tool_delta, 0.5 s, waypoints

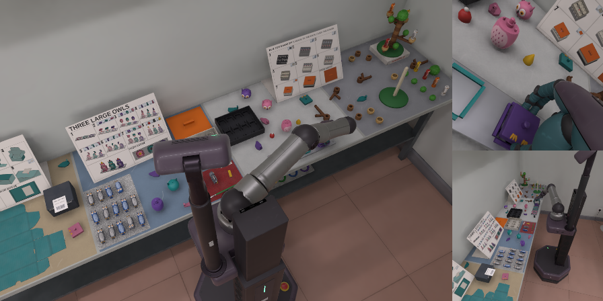R 403 1497 1136, 0 100 -2, -41 2 91, 46, tips 15 15 124, 24 76 125, 7 76 125, -10 43 56, -22 42 51. Base. Camera 1526, -4 81 58, 100 5 0

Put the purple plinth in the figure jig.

R501499486501500500485t502523496i499488498m499489497r500500500l501499501 B500500500
